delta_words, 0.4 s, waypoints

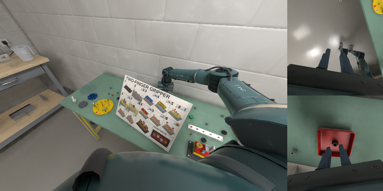R 159 531 551, 0 100 0, 99 0 -14, 23. L -458 262 125, 0 100 0, 93 0 37, 28. Base. Head -22 44. Camera 592, 0 69 72, 100 0 0

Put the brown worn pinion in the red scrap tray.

R up 91 away 1 tipaway 0 open 47 L right 0 B500500500 E500500
